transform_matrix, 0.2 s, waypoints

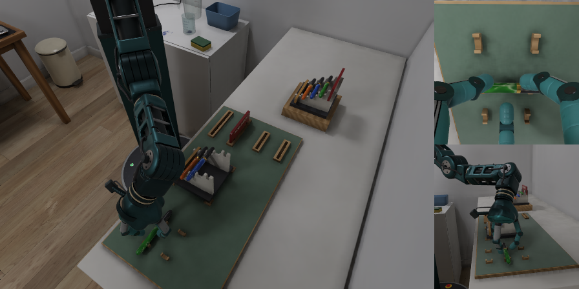R 631 -69 890, 0 0 -100, -17 98 0, 37, tips 0 -27 153, 23 13 153, -23 13 153. Base. Camera 922 6 1526, -60 20 -77, 32 95 0
matrix: -0.985 -0.174 -0.003 0.631 -0.174 0.985 -0.004 -0.069 0.004 -0.003 -1.000 0.890; gripper: 0.037; thumb: 0.000 -0.027 0.153; index: 0.023 0.013 0.153; middle: -0.023 0.013 0.153
base: 0.000 0.000 0.000

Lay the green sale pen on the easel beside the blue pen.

matrix: -0.985 -0.174 -0.003 0.630 -0.174 0.985 -0.004 -0.069 0.004 -0.003 -1.000 0.882; thumb: 0.000 -0.026 0.153
